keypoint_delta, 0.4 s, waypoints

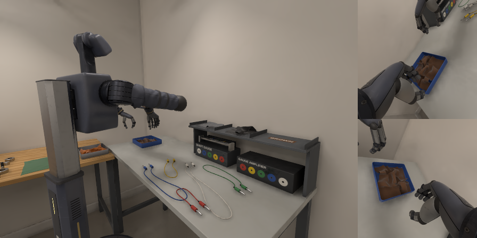R -218 255 1282, 0 100 0, 23 0 97, 41, tips 15 19 124, 21 75 125, 4 76 125, -13 76 122, -28 78 109. L -432 275 1414, 6 100 1, -99 6 -15, 32, tips 15 -23 124, 21 -70 125, 4 -70 126, -13 -71 121, -28 -73 109. Base. Camera 432, 0 15 99, 100 2 0

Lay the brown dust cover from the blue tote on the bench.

R424580563496500497502500505t500499500i500500500m500500500r500500500l500500500 L558561535481497506491503493t500500500i500500500m500500500r500500500l500500500 B500500500
